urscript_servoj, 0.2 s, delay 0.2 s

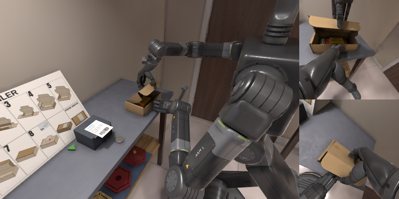R joints 78 25 -74 99 59 -94 70, 483 -59 929, -29 1 -96, 96 -3 -29, 81, tips 15 -2 124, 21 94 126, 5 95 125, -12 96 122, -28 96 106. L joints 21 24 -60 121 6 -55 89, 348 -87 830, -2 -74 -67, -100 2 0, 96, tips 15 36 106, 21 -129 107, 4 -131 107, -13 -131 104, -30 -124 85. Torso joints 284. Base. Camera 97 631 1364, 40 -74 -55, -88 -48 1
servoj([1.3621, 0.4443, -1.2936, 1.7232, 1.0250, -1.6462, 1.2172]) # right
rq_move(40) # right
set_thumb([0.015, -0.002, 0.124]) # right
set_index([0.021, 0.094, 0.126]) # right
set_middle([0.005, 0.095, 0.125]) # right
set_ring([-0.012, 0.096, 0.122]) # right
set_little([-0.028, 0.096, 0.106]) # right
servoj([0.3665, 0.4151, -1.0471, 2.1177, 0.0962, -0.9518, 1.5452]) # left
rq_move(0) # left
set_thumb([0.015, 0.036, 0.106]) # left
set_index([0.021, -0.129, 0.107]) # left
set_middle([0.004, -0.131, 0.107]) # left
set_ring([-0.013, -0.131, 0.104]) # left
set_little([-0.030, -0.124, 0.085]) # left
set_torso([0.284])
set_base([0.000, 0.000, 0.0000])

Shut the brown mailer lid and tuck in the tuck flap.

servoj([1.3532, 0.4455, -1.2994, 1.7270, 1.0149, -1.6389, 1.2212]) # right
rq_move(38) # right
set_index([0.021, 0.095, 0.126]) # right
set_middle([0.003, 0.095, 0.126]) # right
servoj([0.3681, 0.4150, -1.0473, 2.1172, 0.0989, -0.9515, 1.5440]) # left
set_middle([0.005, -0.132, 0.108]) # left
set_ring([-0.012, -0.131, 0.104]) # left
set_little([-0.031, -0.125, 0.084]) # left
set_base([0.000, 0.000, 0.0001])
